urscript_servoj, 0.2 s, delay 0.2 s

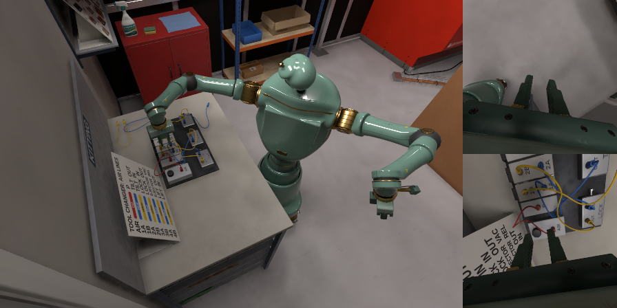R joints 126 74 -108 82 -125 122 -85, 467 -523 1069, 1 1 -100, -76 64 0, 26. L joints 148 58 -128 98 147 -137 -4, 455 448 1147, -5 39 -92, 99 11 -1, 26. Torso joints 303. Base. Camera 1040 95 2020, -54 -25 -80, -42 91 0
servoj([2.2050, 1.2882, -1.8878, 1.4302, -2.1878, 2.1330, -1.4751]) # right
rq_move(195) # right
servoj([2.5898, 1.0172, -2.2352, 1.7046, 2.5718, -2.3849, -0.0722]) # left
rq_move(195) # left
set_torso([0.303])
set_base([0.000, 0.000, 0.0000])

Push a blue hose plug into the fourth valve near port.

servoj([2.2036, 1.2874, -1.8877, 1.4277, -2.1865, 2.1314, -1.4758]) # right
servoj([2.5887, 1.0157, -2.2348, 1.7038, 2.5717, -2.3843, -0.0722]) # left
set_base([-0.058, -0.065, 0.0152])
